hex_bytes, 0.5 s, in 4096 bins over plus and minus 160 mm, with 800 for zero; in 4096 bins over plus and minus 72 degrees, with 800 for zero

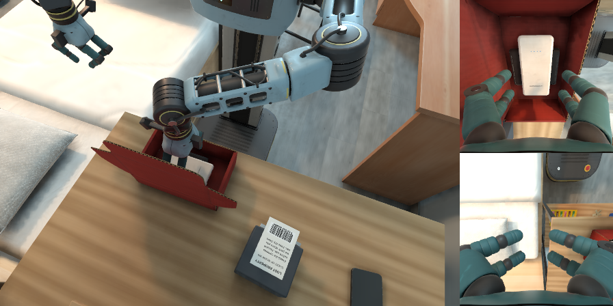R -351 534 541, 0 100 1, 93 0 -36, 32, tips 19 -25 109, 19 24 109, -19 24 109, -19 -24 109. L -90 606 296, 0 100 0, 36 0 93, 77, tips 19 47 131, 19 -46 131, -19 -46 131, -19 46 131. Base. Camera 699, 4 89 46, 100 -4 0

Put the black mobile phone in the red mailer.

800800800800800800B5E8008008008008008008008008008008008003C79DA6577FA801ADB4FB800800800800800800800800800800800800800800800
